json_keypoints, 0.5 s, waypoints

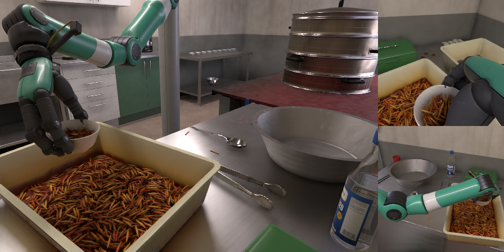R 878 -116 182, -1 43 -90, 100 2 -1, 81, tips 22 8 153, 30 113 155, 6 107 154. Camera 1326 121 390, -92 0 -39, 0 100 1
{"arm": {"points": [879.5, -167.0, 290.0, 827.3, -116.5, 181.9, 928.6, -114.8, 181.3], "thumb": [22.0, 8.4, 153.2], "index": [29.7, 113.1, 154.5], "middle": [5.5, 107.0, 154.4]}}

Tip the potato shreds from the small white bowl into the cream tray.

{"arm": {"points": [883.4, -123.9, 301.1, 834.1, -115.6, 183.8, 920.1, -110.2, 179.8], "thumb": [22.0, 24.9, 152.9], "index": [29.8, 103.8, 155.5], "middle": [6.0, 101.2, 153.7]}}
